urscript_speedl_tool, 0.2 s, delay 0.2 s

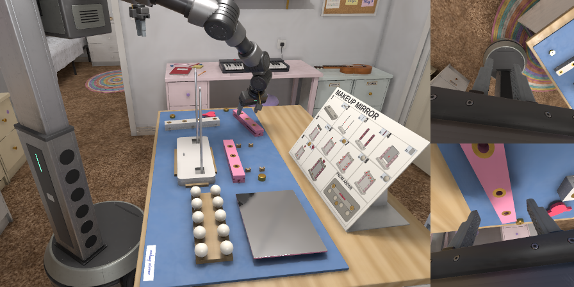R 149 510 1237, -17 86 47, -94 0 -34, 75. L -368 218 1539, 0 100 0, 71 0 -71, 30. Base. Camera 1386, 0 48 88, 100 0 0

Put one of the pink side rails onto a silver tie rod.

speedl(in_tool([0.006, 0.006, 0.003, 0.00, 0.00, 0.00]), a=5) # right
rq_move(81) # right
speedl(in_tool([0.000, 0.000, 0.000, 0.00, 0.00, 0.00]), a=5) # left
rq_move(186) # left
set_base([0.000, 0.000, 0.00])
